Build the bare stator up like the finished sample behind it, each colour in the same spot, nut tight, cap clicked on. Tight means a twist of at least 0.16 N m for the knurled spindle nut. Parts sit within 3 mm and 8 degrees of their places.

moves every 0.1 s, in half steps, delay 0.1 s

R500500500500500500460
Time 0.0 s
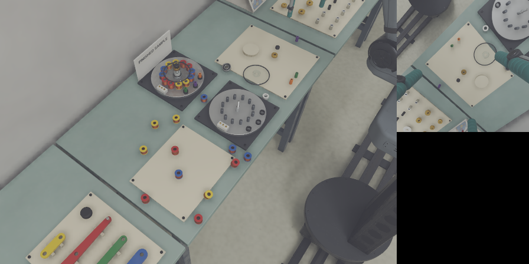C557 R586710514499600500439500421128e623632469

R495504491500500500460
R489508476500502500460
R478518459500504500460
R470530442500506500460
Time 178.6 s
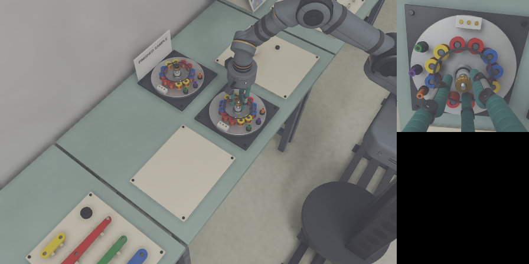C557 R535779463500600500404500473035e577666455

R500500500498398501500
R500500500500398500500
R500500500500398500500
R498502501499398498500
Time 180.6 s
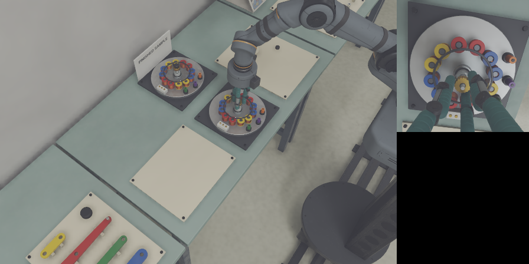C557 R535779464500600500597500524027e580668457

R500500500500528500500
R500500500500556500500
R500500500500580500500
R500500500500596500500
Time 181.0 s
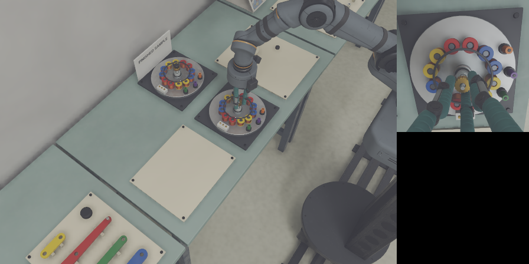C557 R535779464500600500600500495026e580668457

R500500500500604500500
R500500500500604500500
R500500500500604500500
R500500500500606500500
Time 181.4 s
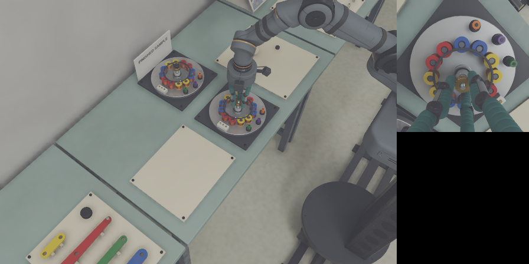C557 R535779464500600500567500426026e579668456

R500500500502606499500
R500500500502604499500
R500500500503604500500
R500500500503606500500
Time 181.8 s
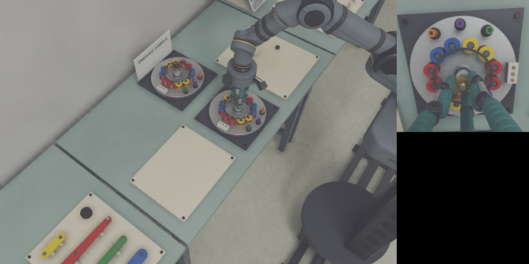C557 R535779464500600500493500400026e578667456

R500500500500606500500
R500500500500606500500
R500500500501606502500e503500500
R502500499501604502500
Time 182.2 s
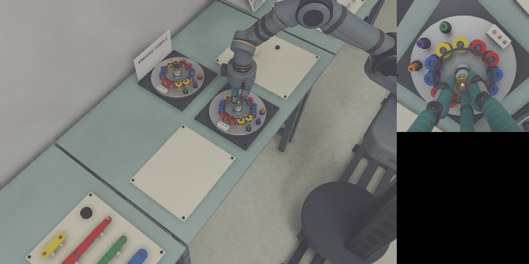C557 R535779464500600500423500436026e577667456

R502500499502604499500
R502500499502606499500
R502500499503606500500
R502500499503604500500
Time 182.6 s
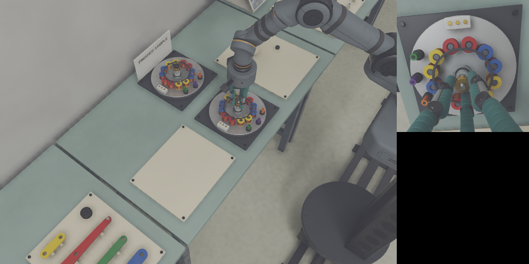C557 R535779464500600500401500511026e577666456

R502500499502604499500
R502500499502602499500
R502500499502580499500
R502500499502554499500
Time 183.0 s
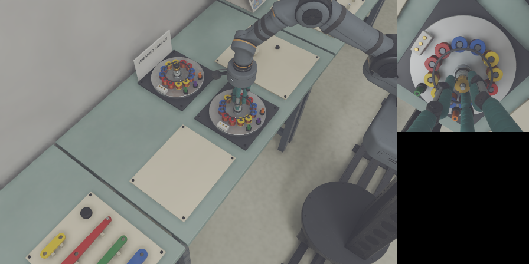C557 R535780464500600500435500576026e577665455

R502500499502534499500
R502500499500522500500
hold
hold
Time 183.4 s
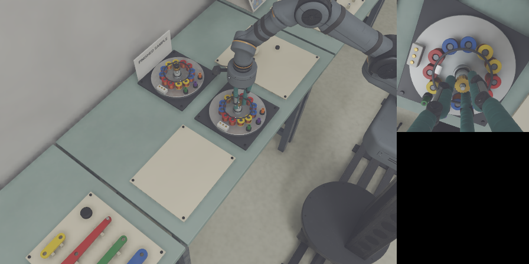C557 R535780464500600500451500587026e576665455

R502500499500524500500
R502500499500542500500
R502500499499550498500
R502500499499550498500
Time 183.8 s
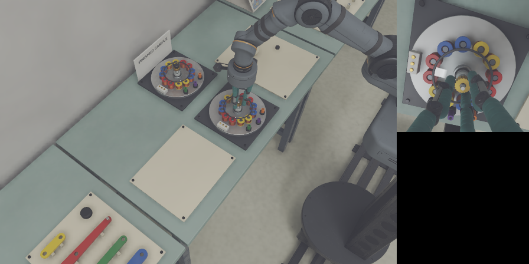C557 R535780464499600500469499595026e576665454

R502500499500548500500
R502500499500540500500
R502500499500526500500
R502500499499516498500
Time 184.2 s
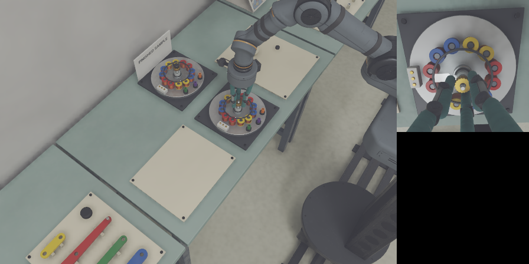C557 R535780464499600500498500600026e576664454

hold
hold
R502500499502502499514
R502500499502502499510
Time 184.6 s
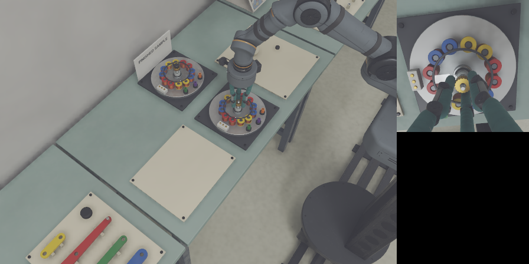C557 R535780464500600500503500600027e576665454

R500500500500500500500
hold
R500498503
R500490500
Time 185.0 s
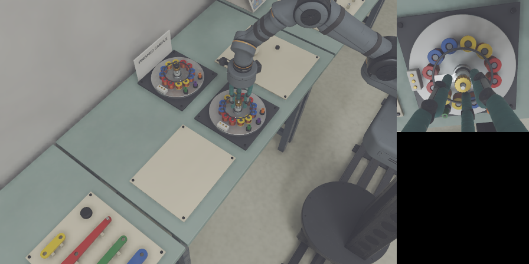C557 R535780464500600500503500600036e575665454

R500482500
R500472500
R501466504500500500505
R512466521
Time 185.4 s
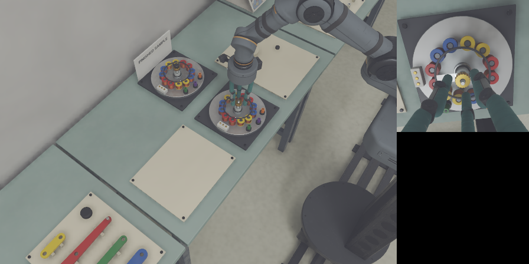C557 R535775464500600500503500600036e577662454

R525470544500498500500
R539482569499498498497
R547494583499498498500
R549502589500496500500e538500562
